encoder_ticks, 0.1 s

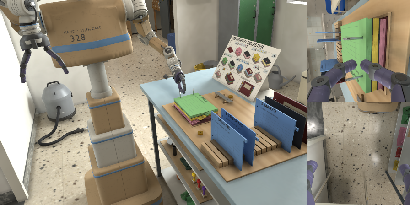R joints 126 7 -126 60 -84 46 44, 469 -217 394, 0 0 -100, 0 100 0, 126, tips 0 -74 146, 0 74 147. L joints -49 15 31 104 -29 15 22, 244 428 79, 91 -14 -40, -40 -2 -91, 5, tips 0 11 145, 0 -11 147. Torso joints 652. Base. Camera 1411 -107 679, -85 26 -46, 34 94 -10
3485,2127,612,2735,1094,2568,2550,126,0,-74,146,0,74,147,1487,2221,2397,3232,1715,2217,2297,5,0,11,145,0,-11,147,652,0,0,2048

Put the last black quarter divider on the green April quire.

3484,2126,611,2732,1094,2569,2548,126,0,-74,146,0,74,147,1454,2298,2443,3249,1702,2226,2276,6,0,12,146,0,-12,146,652,0,0,2048
